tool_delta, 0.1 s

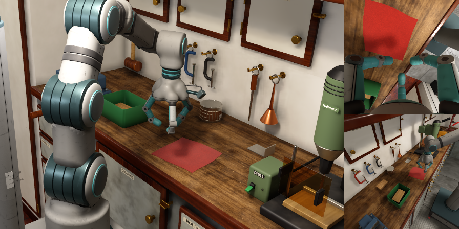R 21 645 1320, 0 100 1, -78 0 -62, 48, tips 0 -34 164, 29 17 162, -29 17 162. Camera 758, 2 41 91, 100 -5 0

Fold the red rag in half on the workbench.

R526507515500501490500t500498503i499500498m501500499
